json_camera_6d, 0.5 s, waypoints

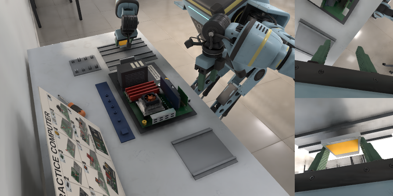R -132 -312 1392, -22 26 94, -92 28 -29, 69. L 213 -57 887, 2 75 67, 72 -47 51, 60. Base. Camera 732, -2 -75 -66
{"right": {"position": [-0.132, -0.312, 1.392], "rotation": [0.337, 0.924, -0.179, -0.916, 0.278, -0.289], "gripper": 0.069}, "left": {"position": [0.213, -0.057, 0.887], "rotation": [-0.691, -0.471, 0.548, 0.722, -0.472, 0.505], "gripper": 0.060}, "base": [0.000, 0.000, 0.000]}

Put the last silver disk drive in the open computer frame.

{"right": {"position": [-0.130, -0.335, 1.357], "rotation": [0.353, 0.907, -0.232, -0.915, 0.282, -0.288], "gripper": 0.058}, "left": {"position": [0.213, -0.057, 0.888], "rotation": [-0.690, -0.472, 0.548, 0.723, -0.471, 0.505], "gripper": 0.060}, "base": [0.000, 0.000, 0.000]}
